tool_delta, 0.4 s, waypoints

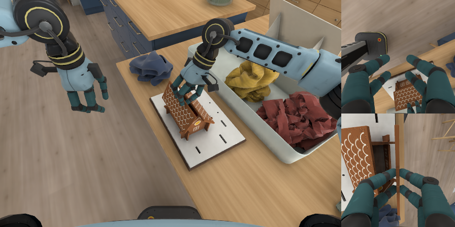R 38 410 345, -36 91 -18, -82 -41 -41, 0, tips 19 -8 130, 19 8 129, -19 8 129, -19 -8 129. L -203 338 273, 0 100 0, -1 0 100, 29, tips 19 23 131, 19 -23 131, -19 -22 131, -19 22 131. Base. Head 0 55. Camera 579, 0 82 57, 100 0 0

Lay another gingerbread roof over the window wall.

R501498501t500515493i500474484m500474484r500526484 L500500500500499501499t500500500i500500499m500500500r500501500 B500500500 E499500
